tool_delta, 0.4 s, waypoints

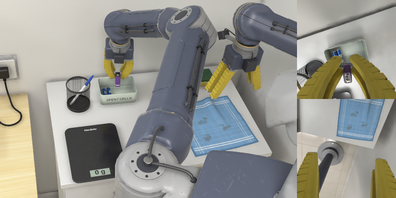R 317 853 948, 0 100 0, 93 0 37, 110. L -14 1034 1197, -1 99 17, 100 0 5, 15. Camera 1135, 6 69 72, 100 -9 0

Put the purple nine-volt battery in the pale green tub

R500500500 L500500507500501500497
